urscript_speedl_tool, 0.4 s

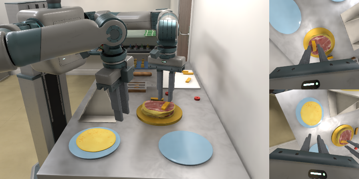R -46 347 602, 6 99 13, 46 -14 88, 28. L 112 392 799, 0 100 0, -89 0 46, 29. Camera 478, -1 41 91, 100 2 0

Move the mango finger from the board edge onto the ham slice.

speedl(in_tool([0.000, 0.000, 0.000, 0.00, 0.00, 0.00]), a=5) # right
rq_move(200) # right
speedl(in_tool([-0.014, 0.008, 0.000, 0.00, 0.00, 0.15]), a=5) # left
rq_move(203) # left
